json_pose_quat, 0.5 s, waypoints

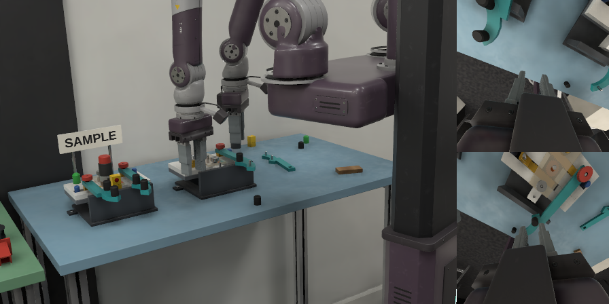R 376 34 149, 1 0 -100, 51 -86 1, 26. L 341 220 120, 1 -1 -100, -1 -100 1, 33. Base. Camera -656 1084 527, 69 -67 -27, -71 -70 -5
{"right": {"position": [0.376, 0.034, 0.149], "rotation": [0.002, 0.964, 0.267, 0.004], "gripper": 0.026}, "left": {"position": [0.341, 0.220, 0.120], "rotation": [0.003, 1.000, -0.006, 0.005], "gripper": 0.033}, "base": [0.000, 0.000, 0.000]}

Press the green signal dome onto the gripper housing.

{"right": {"position": [0.377, 0.034, 0.149], "rotation": [-0.002, 0.964, 0.266, 0.004]}, "left": {"position": [0.342, 0.219, 0.120]}, "base": [0.027, -0.011, 0.213]}
